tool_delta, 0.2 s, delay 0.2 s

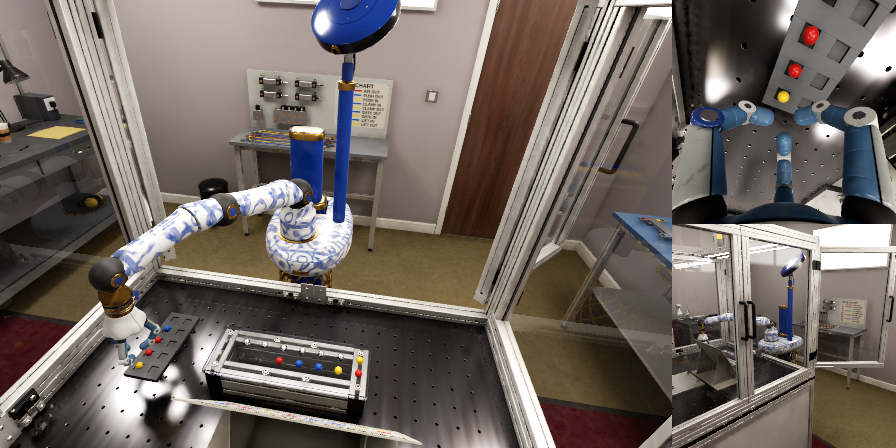R -479 759 566, -2 100 -3, 96 1 -29, 26, tips 0 -21 132, 19 10 133, -19 11 132. Base. Camera 1682, 3 52 85, 100 -5 0

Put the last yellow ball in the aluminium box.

R500498533500499500501i500500500m500500500 B500500500
